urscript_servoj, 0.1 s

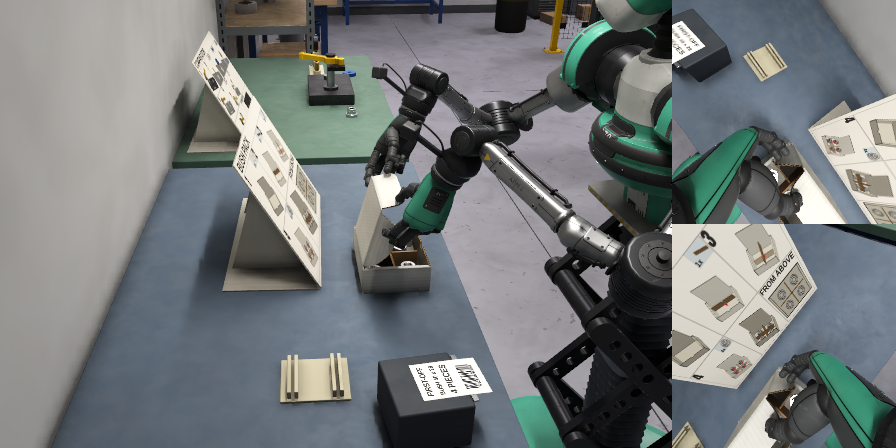R joints 42 35 -28 114 47 -94 131, 529 -110 170, 31 77 -55, 33 -63 -70, 59, tips 15 10 124, 24 84 125, 6 84 125, -10 40 66, -21 39 60. L joints 57 43 -50 114 55 -84 144, 524 69 167, 30 -78 -55, -34 -62 71, 54, tips 15 -12 124, 23 -80 125, 6 -82 125, -10 -40 64, -21 -39 58. Torso joints 286. Base. Camera 712 1135 717, -6 -88 -47, -100 8 -1
servoj([0.7298, 0.6085, -0.4930, 1.9933, 0.8214, -1.6464, 2.2873]) # right
rq_move(99) # right
set_thumb([0.015, 0.010, 0.124]) # right
set_index([0.024, 0.084, 0.125]) # right
set_middle([0.006, 0.084, 0.125]) # right
set_ring([-0.010, 0.040, 0.066]) # right
set_little([-0.021, 0.039, 0.060]) # right
servoj([0.9953, 0.7418, -0.8640, 1.9865, 0.9624, -1.4681, 2.5103]) # left
rq_move(112) # left
set_thumb([0.015, -0.012, 0.124]) # left
set_index([0.023, -0.080, 0.125]) # left
set_middle([0.006, -0.082, 0.125]) # left
set_ring([-0.010, -0.040, 0.064]) # left
set_little([-0.021, -0.039, 0.058]) # left
set_torso([0.286])
set_base([0.000, 0.000, 0.0000])

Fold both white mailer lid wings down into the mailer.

servoj([0.7523, 0.5899, -0.5040, 1.9435, 0.8134, -1.6346, 2.2673]) # right
servoj([0.9952, 0.7418, -0.8639, 1.9840, 0.9620, -1.4671, 2.5085]) # left
rq_move(164) # left
set_thumb([0.015, -0.017, 0.125]) # left
set_index([0.023, -0.076, 0.125]) # left
set_middle([0.006, -0.077, 0.125]) # left
set_ring([-0.010, -0.040, 0.061]) # left
set_little([-0.021, -0.039, 0.056]) # left
set_base([0.000, 0.000, 0.0005])
